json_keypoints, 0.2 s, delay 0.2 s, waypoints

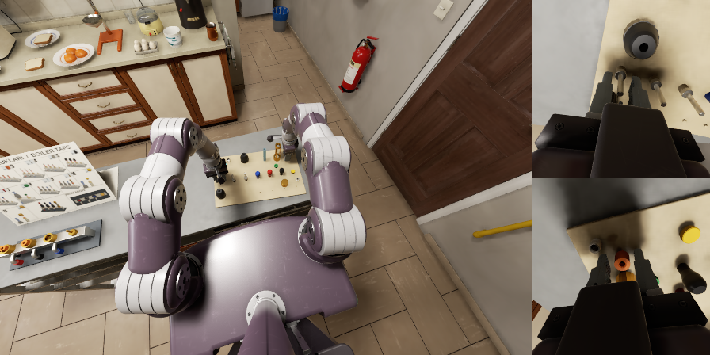R 535 -277 854, 0 -1 -100, -99 16 0, 36. L 481 75 877, 0 0 -100, 0 -100 0, 27. Base. Camera 6 -18 1714, 44 -13 -89, -27 -96 0
{"right": {"points": [534.8, -276.6, 973.5, 562.8, -281.6, 853.6, 507.1, -272.9, 853.4]}, "left": {"points": [481.1, 74.8, 996.7, 480.9, 51.7, 876.6, 480.9, 98.4, 876.7]}, "base": [0.0, 0.0, 0.000]}

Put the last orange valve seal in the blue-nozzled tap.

{"right": {"points": [534.5, -278.7, 973.7, 559.4, -282.2, 853.7, 509.7, -274.3, 853.8]}, "left": {"points": [481.0, 75.1, 996.7, 480.8, 55.8, 876.7, 481.0, 94.4, 876.7]}, "base": [0.0, -0.5, 0.000]}
